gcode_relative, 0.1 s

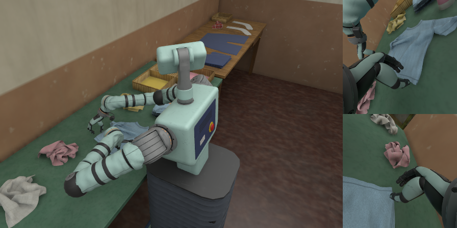R 580 5 68, -1 0 -100, 71 71 -1, 30, tips 13 18 105, 18 60 105, 3 61 105. L 383 60 71, 0 0 -100, -70 71 0, 31, tips 13 -18 104, 18 -61 106, 3 -61 106. Base. Camera -297 767 1016, 37 -71 -60, -88 -47 2

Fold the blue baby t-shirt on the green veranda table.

T1 G91 G1 X0.0 Y0.0 Z0.0 A0.0 B0.0 C0.0 S30.2
T2 G91 G1 X0.0 Y0.8 Z0.0 A0.4 B-0.2 C0.3 S30.6
